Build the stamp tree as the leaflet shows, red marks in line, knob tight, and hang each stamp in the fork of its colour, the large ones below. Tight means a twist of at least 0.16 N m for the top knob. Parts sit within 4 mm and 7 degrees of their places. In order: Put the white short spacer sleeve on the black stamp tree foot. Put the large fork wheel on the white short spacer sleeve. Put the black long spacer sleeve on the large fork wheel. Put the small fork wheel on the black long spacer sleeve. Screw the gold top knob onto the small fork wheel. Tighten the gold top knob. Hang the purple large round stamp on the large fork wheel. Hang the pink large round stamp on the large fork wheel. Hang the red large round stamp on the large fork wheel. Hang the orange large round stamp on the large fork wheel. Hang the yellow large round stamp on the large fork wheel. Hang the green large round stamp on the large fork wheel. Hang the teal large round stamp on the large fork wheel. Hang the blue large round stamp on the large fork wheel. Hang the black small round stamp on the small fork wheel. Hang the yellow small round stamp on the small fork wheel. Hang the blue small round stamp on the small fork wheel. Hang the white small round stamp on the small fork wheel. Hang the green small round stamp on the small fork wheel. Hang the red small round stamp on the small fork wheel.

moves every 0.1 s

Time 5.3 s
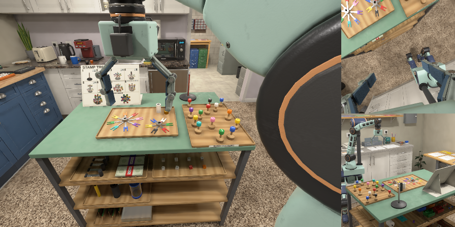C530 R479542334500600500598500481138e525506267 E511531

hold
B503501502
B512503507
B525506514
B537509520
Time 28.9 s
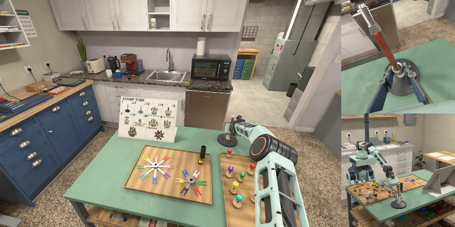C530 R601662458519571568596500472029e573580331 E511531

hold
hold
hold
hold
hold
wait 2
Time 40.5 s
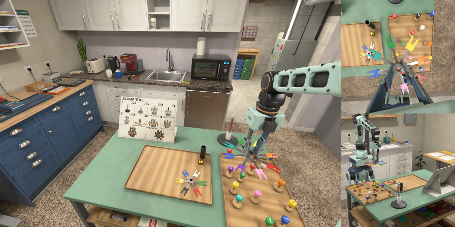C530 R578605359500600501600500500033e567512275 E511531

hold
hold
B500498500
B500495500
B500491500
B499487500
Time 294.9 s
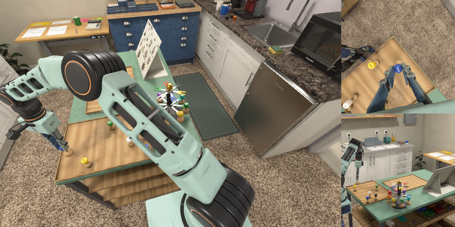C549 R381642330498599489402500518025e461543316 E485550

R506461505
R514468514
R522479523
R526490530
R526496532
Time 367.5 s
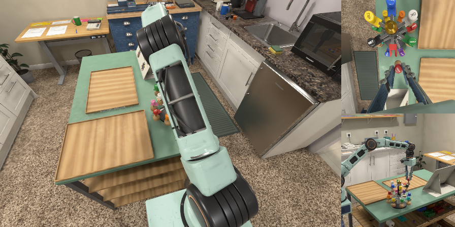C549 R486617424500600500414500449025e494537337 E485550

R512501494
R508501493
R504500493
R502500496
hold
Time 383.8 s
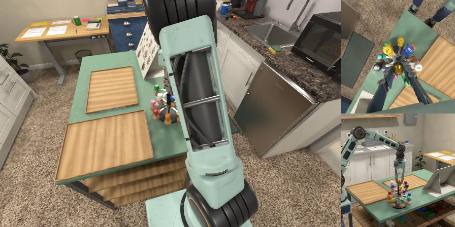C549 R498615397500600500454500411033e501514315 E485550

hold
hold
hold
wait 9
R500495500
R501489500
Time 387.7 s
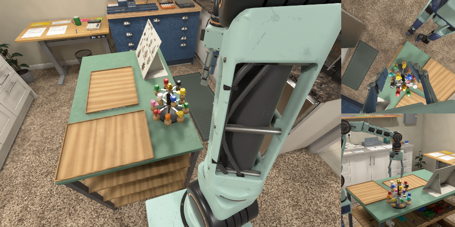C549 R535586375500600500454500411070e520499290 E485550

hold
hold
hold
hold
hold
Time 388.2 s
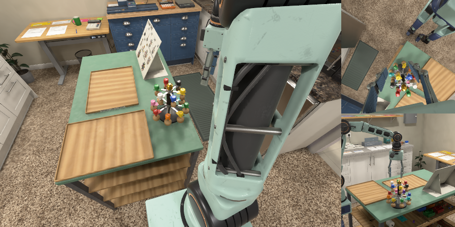C549 R535586375500600500454500411070e520499290 E485550

done
